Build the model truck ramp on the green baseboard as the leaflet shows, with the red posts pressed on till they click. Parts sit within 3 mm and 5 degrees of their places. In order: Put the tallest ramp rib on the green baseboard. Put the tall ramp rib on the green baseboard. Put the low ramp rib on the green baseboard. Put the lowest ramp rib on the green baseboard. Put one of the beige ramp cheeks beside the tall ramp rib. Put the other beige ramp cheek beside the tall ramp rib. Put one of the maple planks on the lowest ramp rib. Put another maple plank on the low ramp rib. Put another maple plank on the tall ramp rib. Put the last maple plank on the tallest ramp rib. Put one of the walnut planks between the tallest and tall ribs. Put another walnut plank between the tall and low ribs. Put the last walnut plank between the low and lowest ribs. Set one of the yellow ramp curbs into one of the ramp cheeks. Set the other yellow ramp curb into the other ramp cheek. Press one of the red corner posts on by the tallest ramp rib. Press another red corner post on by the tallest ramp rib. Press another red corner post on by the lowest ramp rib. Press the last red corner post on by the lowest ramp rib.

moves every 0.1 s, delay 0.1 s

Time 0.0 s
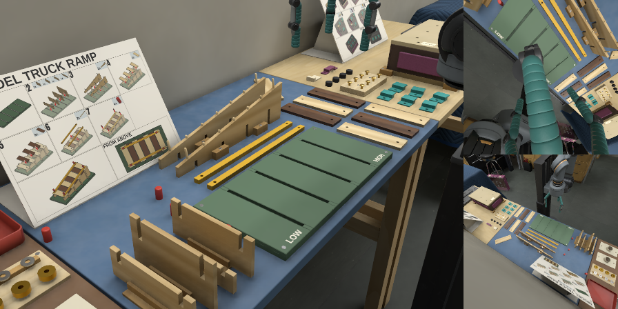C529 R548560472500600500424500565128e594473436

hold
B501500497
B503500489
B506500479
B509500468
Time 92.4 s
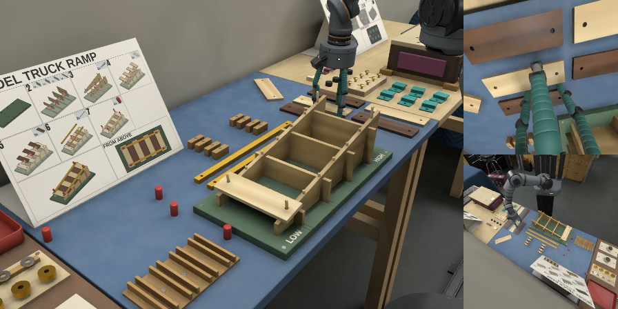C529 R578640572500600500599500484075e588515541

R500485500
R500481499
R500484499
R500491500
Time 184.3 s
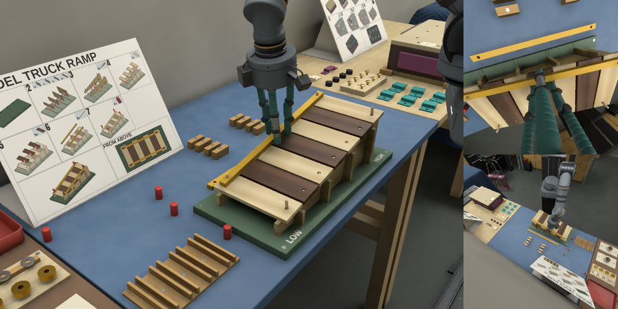C529 R528615485514598514517483597035e553497458

R499490500
R495474501
R492474512497500502500
R490490531493500506500
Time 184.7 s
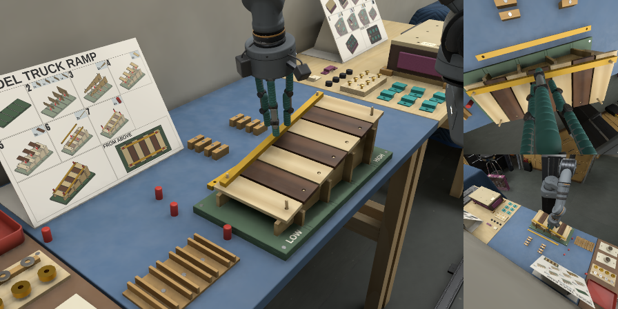C529 R527608486513598514517484597035e555494457

R489508542490500509500
R490520540490500509500
R493527529494500507500
R496531517e491523522
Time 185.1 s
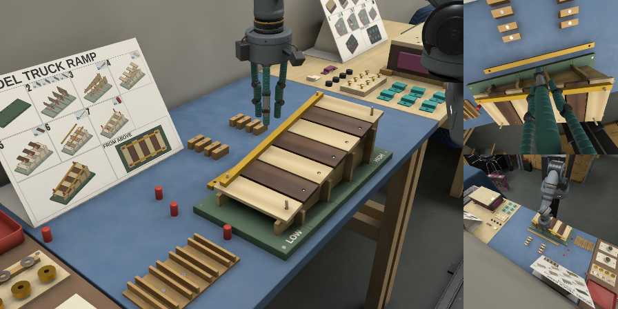C529 R523614503501600501518499598035e555497477

R498529508499500501500
R499524503
R499515502
R500506501
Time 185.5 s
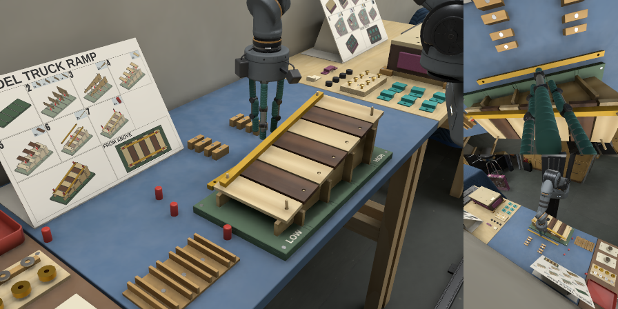C529 R522624505501600499518500598035e552503481

hold
hold
hold
hold
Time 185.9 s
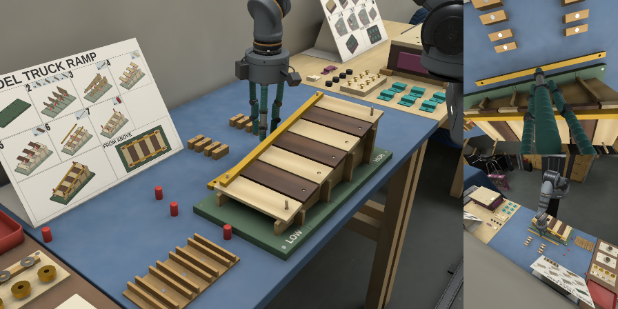C529 R522625505500600500518500598035e551504481

hold
hold
R500510500
R500520500501500501500
R499525501
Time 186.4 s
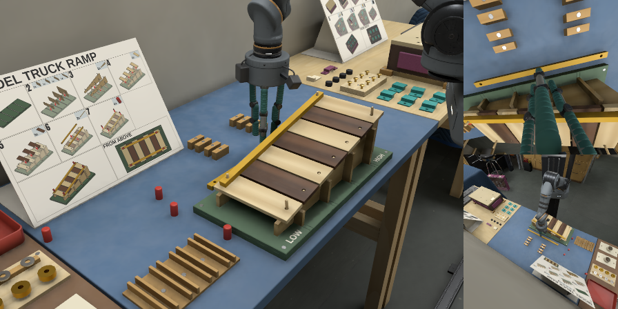C529 R522629505500600500518500598035e550507482

R500525500
R500521500
R500516500
R499509500
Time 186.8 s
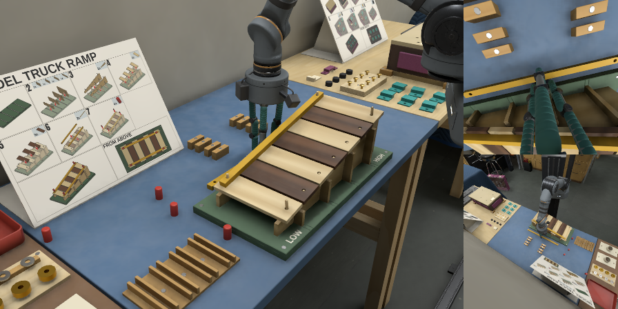C529 R522638505500600500518500598035e548513484

hold
R500499500500500500500
hold
R500500500500500500465
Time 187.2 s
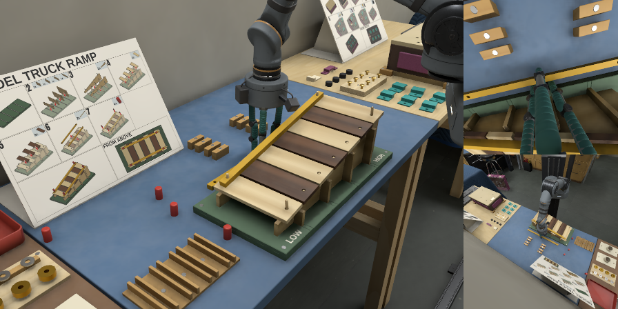C529 R522639505500600501518500598035e547514484

hold
hold
hold
hold
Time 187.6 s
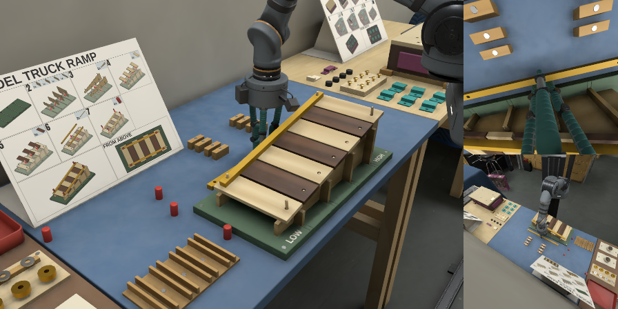C529 R522639505500600501518500598026e547514484

hold
hold
hold
R500498500
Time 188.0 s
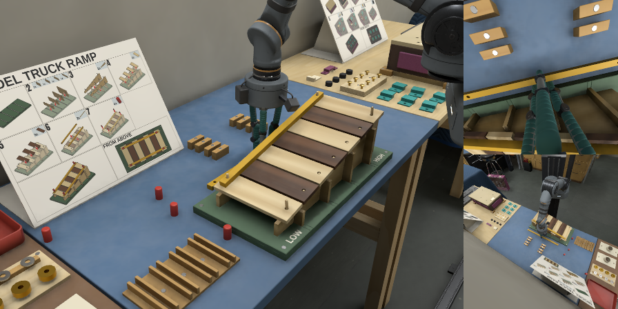C529 R522639505500600501518500598024e547514484

R500490500
R501482500
R501483500
R500488500
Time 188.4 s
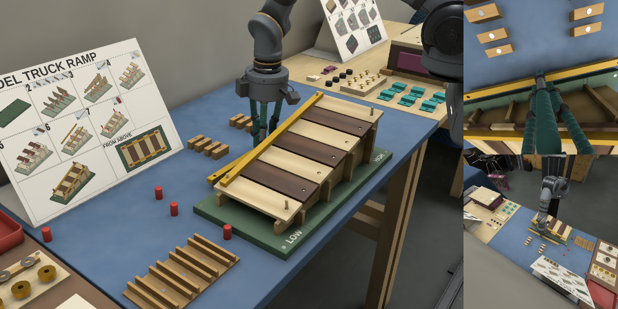C529 R522634505499600501518499598024e548511483

R500494500
R500498500
hold
hold
R500483500
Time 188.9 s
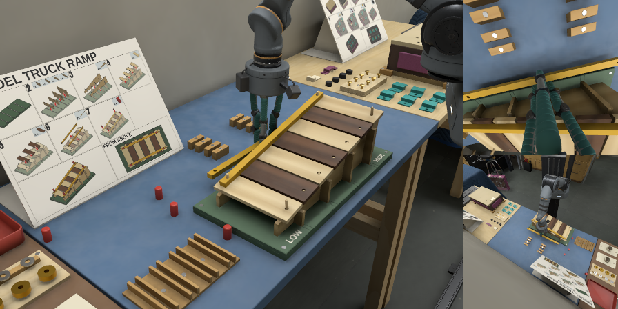C529 R522632505500600501518500598024e549509483

R500466500
R501455500
R502453499
R503453495
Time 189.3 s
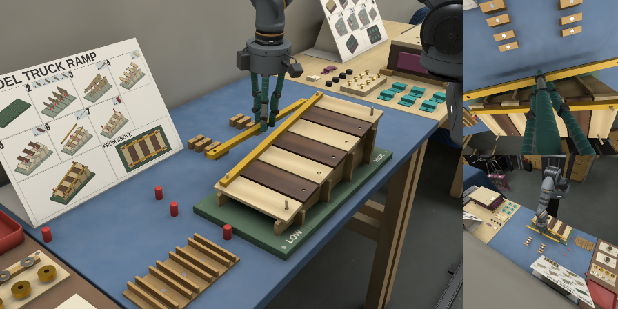C529 R522616505499600501518499598024e553500479

R507457489
R516468478501500497500
R524481468503500496500
R528494462504500495500
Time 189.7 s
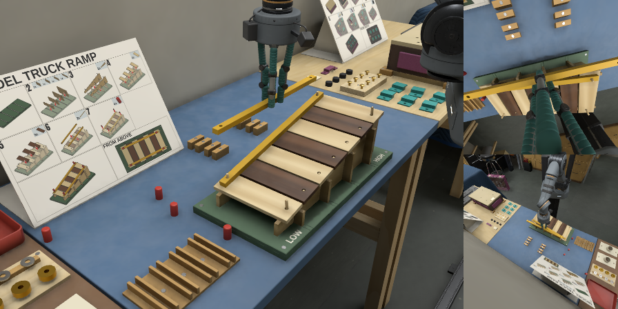C529 R527600498501600502518498598024e562489471

R530503461504500495500
R530507461504500495500
R529508461503500495500
R530508460503500496500e513499469
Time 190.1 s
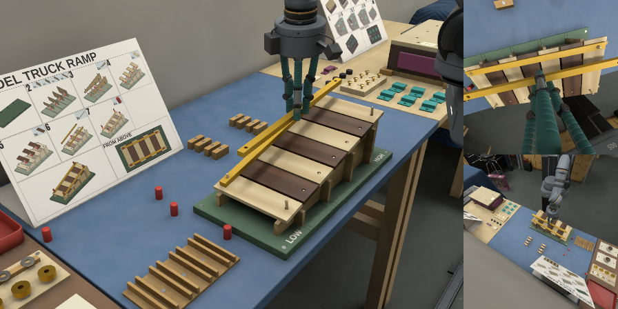C529 R541602479508599509517490598024e570483453

R529507461503500496500
R528506463504500496500
R523507469503500496500
R516510480
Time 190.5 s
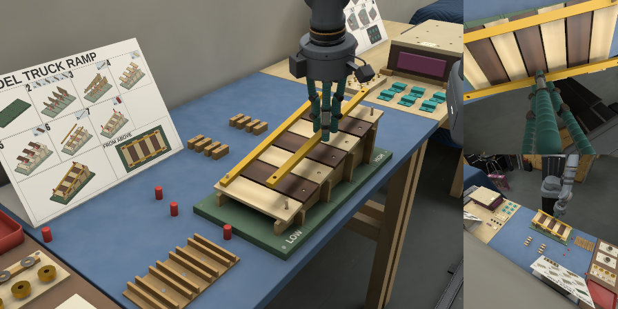C529 R552605463513598514517484597024e575483441

R509511491500500499500
R504507498
hold
hold
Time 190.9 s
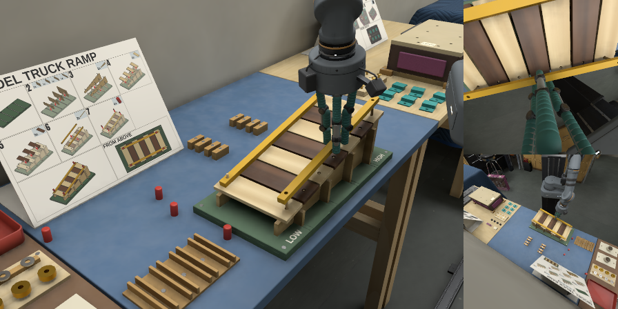C529 R555608461514598514517483597024e574484440

hold
R500500500
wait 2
R500502500
R500504500
R500505501
R500506501500501500500
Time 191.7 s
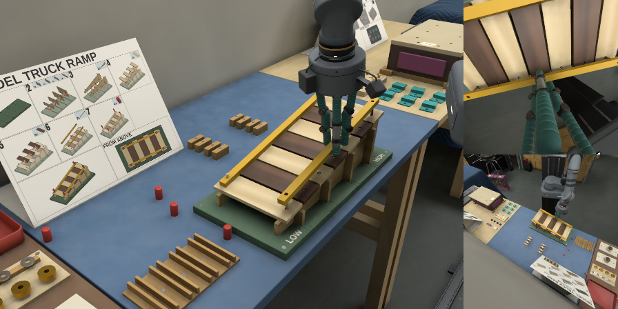C529 R555609461514598514517483597024e574485440

R501505501
R501504501
hold
R500500500
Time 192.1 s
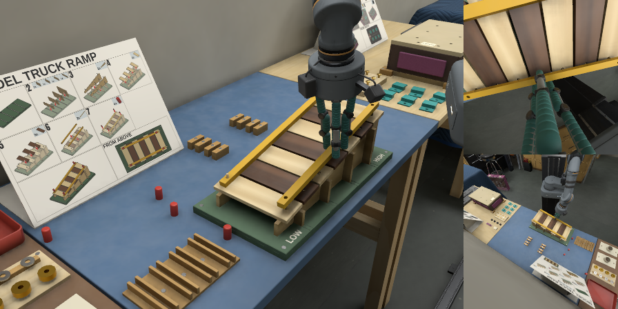C529 R555611461514598514517484597024e572486441

hold
hold
R500505501501500500500
R501509502
R501509501
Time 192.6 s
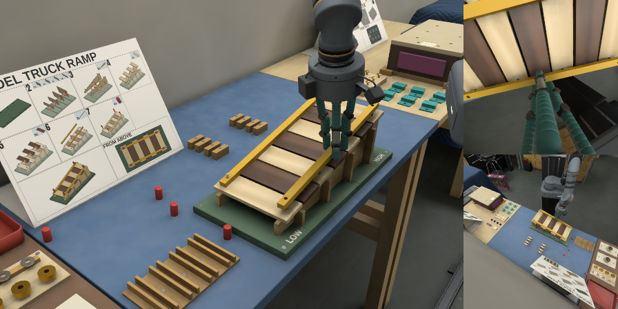C529 R555613461514598515517483597024e571487441

R501507501
hold
hold
hold
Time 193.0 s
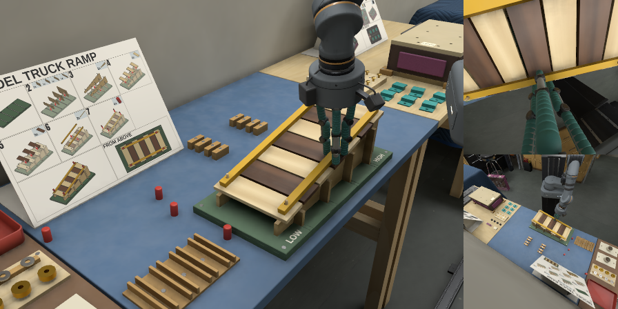C529 R556615462514598515517483597024e570488442

R500501500500500500514
R500501500500500500511
hold
hold
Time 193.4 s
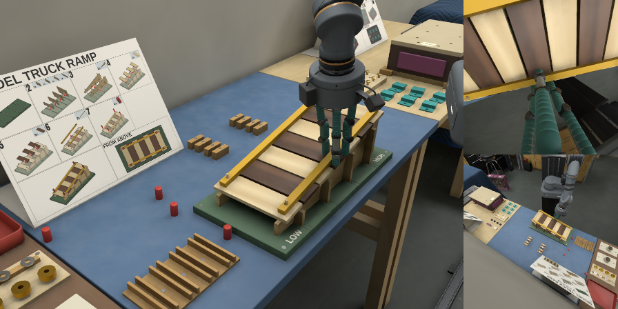C529 R556615462514598515517483597035e570489442

hold
hold
R499495499
R498488498
R498485498
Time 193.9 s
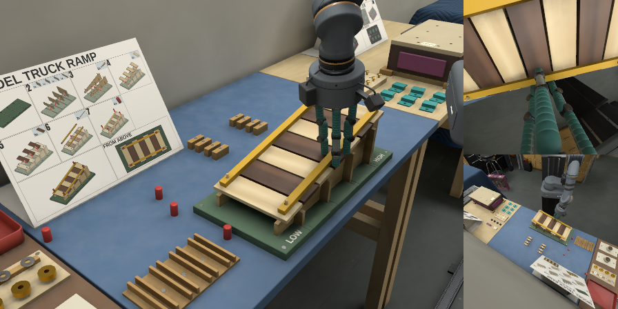C529 R555614461514598515517483597035e570488441

R499488498
R500493499
hold
hold
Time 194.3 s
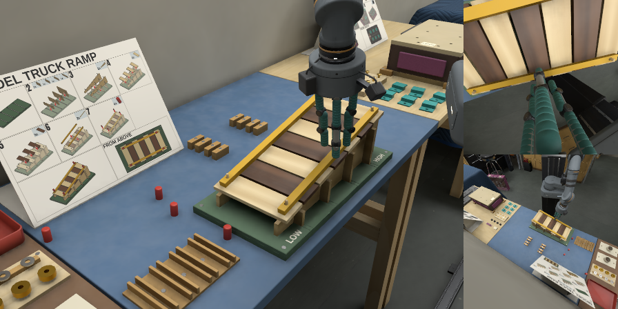C529 R555609461513598515517483597035e573485440

R500500500
hold
R492498495500502501491
R479495487499505502500
R467497480498509502500
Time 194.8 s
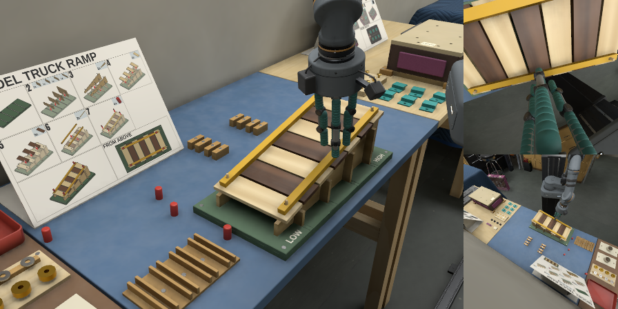C529 R554609460513598515518483597035e573485439

R459505475497511503500
R455512473497512504500
R453514473497513505500
R453513473497513506500
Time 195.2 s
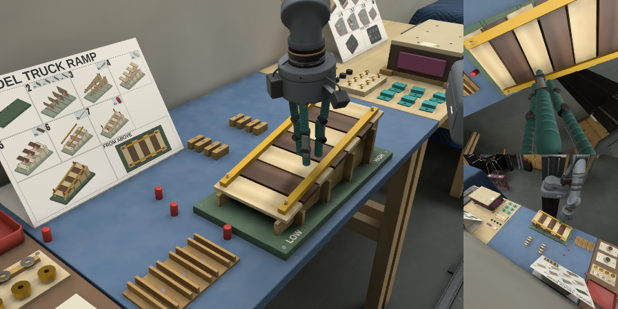C529 R537610450511599510534487593026e564489436

R454512473496513506500
R454513473496513505500
R454513473497513505500
R456515475497512506500
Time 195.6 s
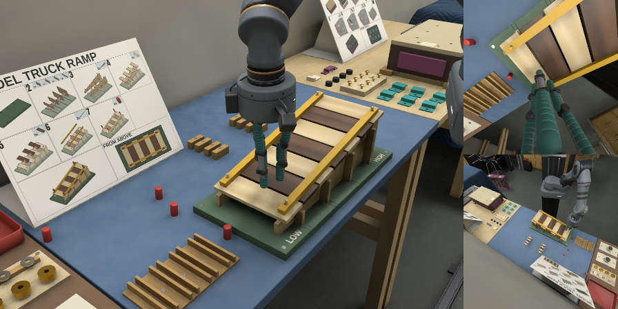C529 R517616438507600504552493585026e553499432

R462519478497510505500
R472520484497508504500
R485520492
R495515498e499513498
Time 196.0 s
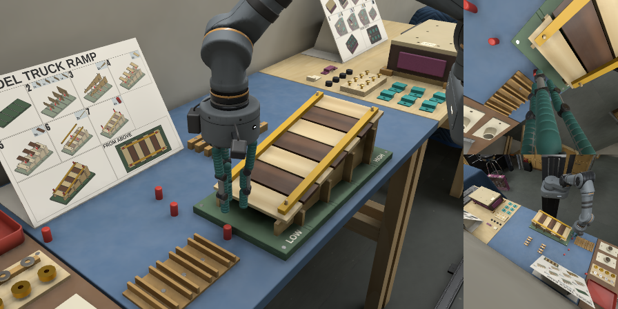C529 R500625428502600500566498576026e543511429

Re502506499
hold
hold
R499501501
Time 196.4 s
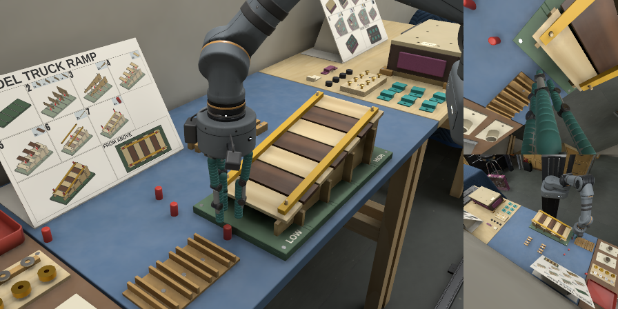C529 R499627428501600500566500575026e543513429

hold
R500500500
hold
hold
R500507496501499500496
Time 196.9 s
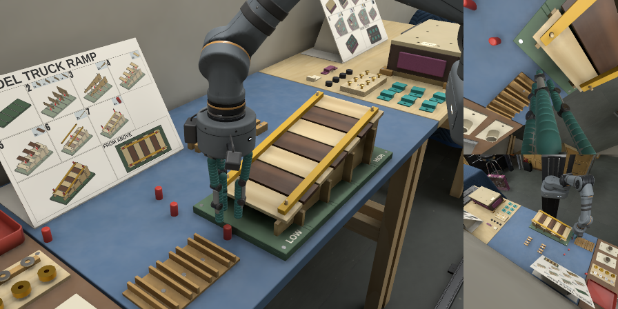C529 R499628428500600500566500575026e543513429

R499513493
R499514494
R499512498500500501500
R500511500
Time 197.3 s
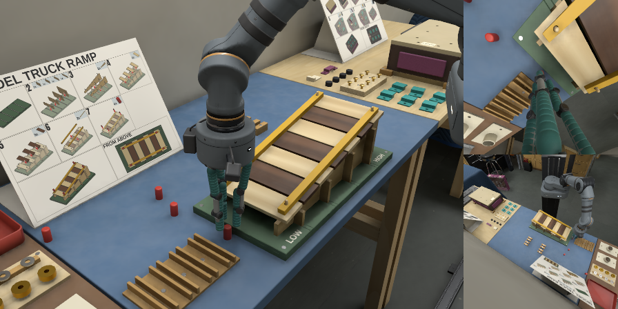C529 R499633426501600501565499576022e541517427

R500509500
R500508501
R501506501
R501504501
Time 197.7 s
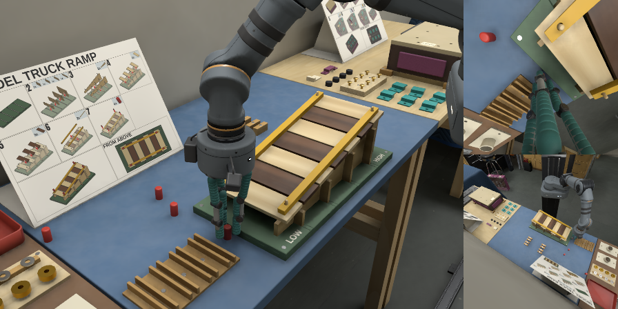C529 R499636426500600501565499576022e541519427

hold
hold
hold
R500500500500500500478
hold
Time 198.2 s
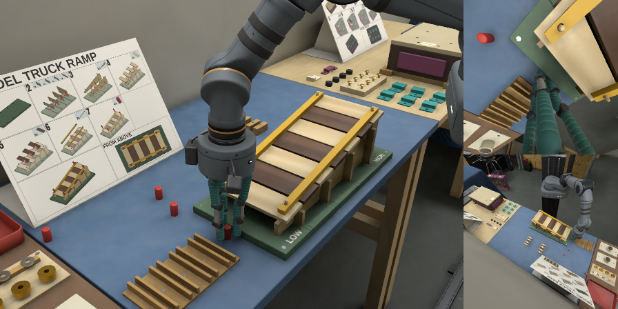C529 R499637427500600501565500576022e540519427

hold
hold
hold
hold
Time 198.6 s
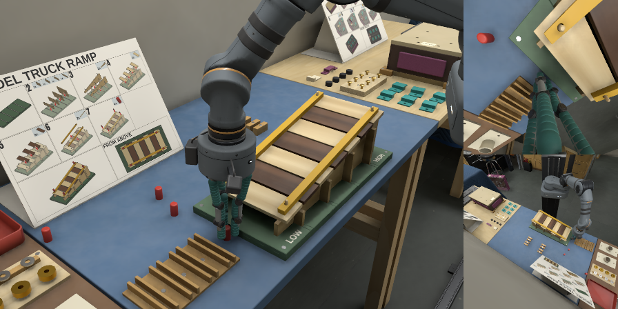C529 R499637427500600501565500576015e540519427

hold
hold
R500495500
R500485500
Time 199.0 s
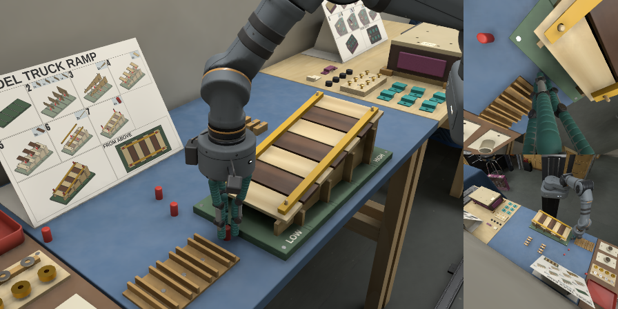C529 R499637427500600501565500576014e541519427

R500481499
R500484499
R499491500
R500497500
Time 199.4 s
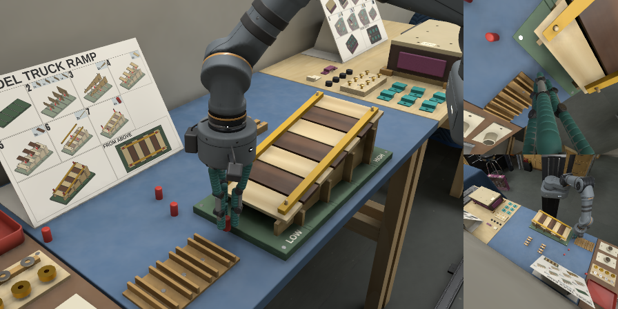C529 R499630426499600501565500576014e542515427

hold
hold
R504484506
R509469515
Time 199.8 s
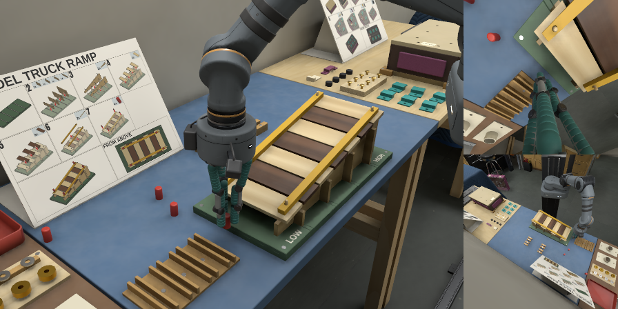C529 R499630426500600501565500576014e542514427

R517470528501500498500
R523480539502500497500
R525485544502500497500
R526485544503500497500
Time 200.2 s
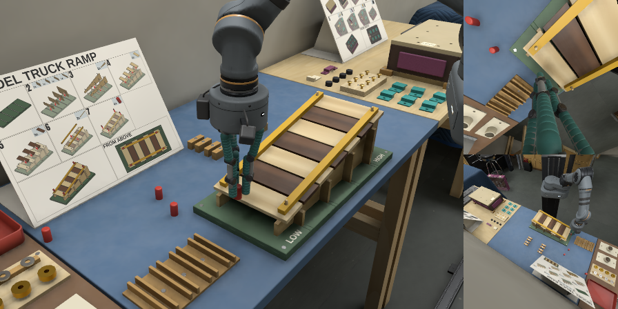C529 R506618437500600502565498576014e549503433

R526485544503501497500
R526485544503501497500
R525486545503500497500
R525486545502500497500e515489521
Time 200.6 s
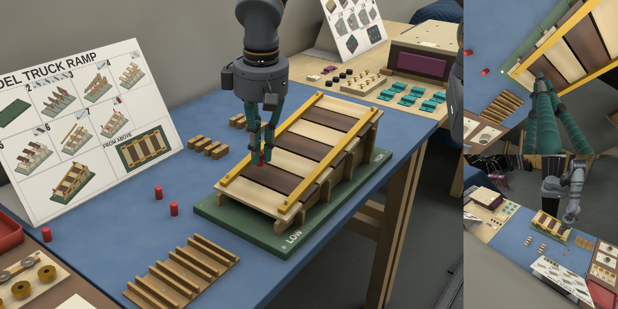C529 R518610459504600505565494576014e557493445

R526485544502500497500e517490519
R527485544503501497500
R526485545503501497500
R525485544503500497500
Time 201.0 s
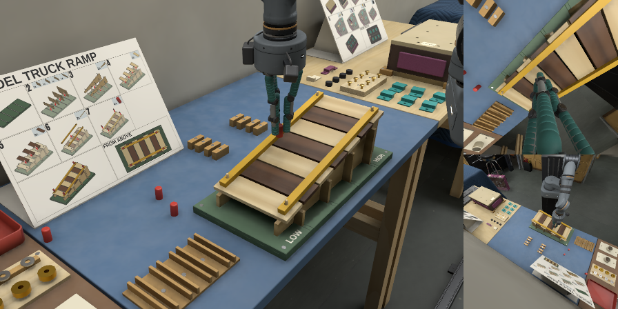C529 R530604478507599508565489575014e565488453

R525485544503500497500
R526485544502500497500
R526485544502500497500
R525486544502501497500
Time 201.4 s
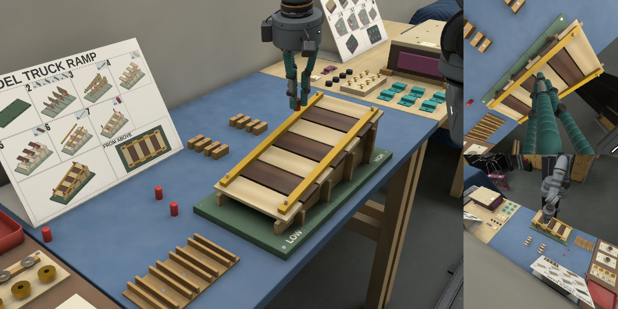C529 R541597497510599511564485575014e571484462

R524486542503501498500
R522488537503500498500
R516497526
R509505516
